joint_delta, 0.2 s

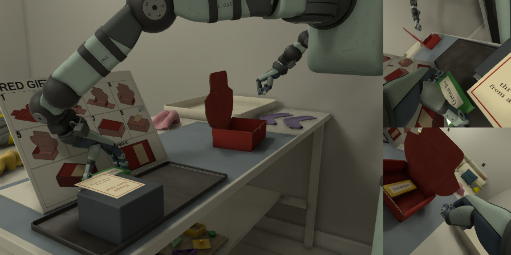R joints 123 56 20 99 6 -14 -73, 507 -295 923, -7 16 -98, 85 52 3, 0, tips 29 55 86, 17 35 53, 4 34 54, -8 32 49. L joints 91 57 8 50 -38 -70 -96, 384 481 836, -18 -6 -98, -21 98 -3, 81, tips 13 14 101, 18 -94 101, 3 -95 102, -11 -95 100. Torso joints 785. Base. Camera -275 858 1123, 70 -68 -23, -70 -72 1

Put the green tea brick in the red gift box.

R501501500501500500500500t500500500i500500500m500500500r500500500 L604452375616466584532500t498487503i500509503m500504501r500504501 B500500500
